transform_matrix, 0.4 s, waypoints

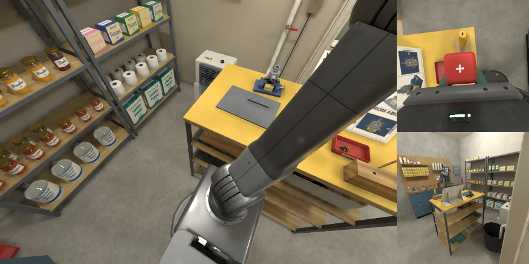R 387 -420 1146, -1 -41 -91, -100 4 -1, 42. Base. Head 29 54. Camera -106 33 1518, 51 28 -81, 48 -88 0
matrix: -0.034 -0.999 -0.010 0.387 -0.911 0.035 -0.411 -0.420 0.411 -0.005 -0.912 1.146; gripper: 0.042
base: 0.000 0.000 0.000
head: 0.500 0.950

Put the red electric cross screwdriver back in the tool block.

matrix: -0.041 -0.999 -0.020 0.380 -0.912 0.046 -0.408 -0.425 0.408 0.002 -0.913 1.126; gripper: 0.029
head: 0.498 0.948
